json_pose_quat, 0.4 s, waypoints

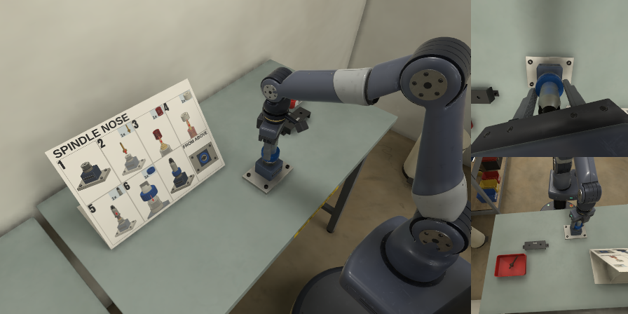R 509 100 115, 0 0 -100, -43 90 0, 54. Base. Camera 66 616 800, 52 -44 -73, -65 -76 0
{"arm": {"position": [0.509, 0.100, 0.115], "rotation": [0.001, -0.221, 0.975, 0.001], "gripper": 0.054}, "base": [0.000, 0.000, 0.000]}

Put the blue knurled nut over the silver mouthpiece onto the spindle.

{"arm": {"position": [0.509, 0.099, 0.115], "rotation": [0.000, -0.221, 0.975, 0.001], "gripper": 0.068}}
